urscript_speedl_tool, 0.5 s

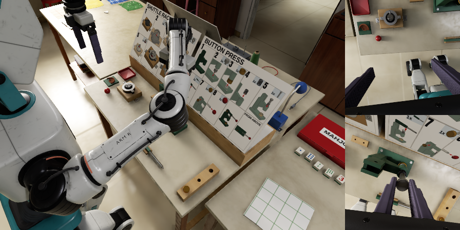R 17 596 657, 0 100 0, 78 0 -62, 27. L -325 490 761, 0 100 0, 67 0 -74, 128. Base. Camera 833, 0 75 66, 100 0 0

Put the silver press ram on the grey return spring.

speedl(in_tool([0.001, 0.000, 0.014, 0.00, 0.00, 0.00]), a=5) # right
rq_move(254) # right
speedl(in_tool([0.000, 0.000, 0.000, 0.00, 0.00, 0.00]), a=5) # left
rq_move(0) # left
set_base([0.000, 0.000, 0.000])
